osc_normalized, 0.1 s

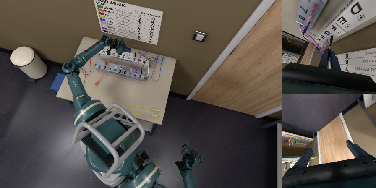R 410 -329 99, 71 0 -71, 0 100 0, 110. L 556 481 182, 59 -34 -73, 50 87 -1, 10. Base. Camera 63 -134 1344, 26 24 -93, 74 -68 3

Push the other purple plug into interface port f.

[0.000, 0.000, 0.000, 0.000, 0.000, 0.000, -1.00, 0.019, 0.028, -0.118, 0.000, 0.000, 0.000, 1.00, 0.000, 0.000, 0.000]
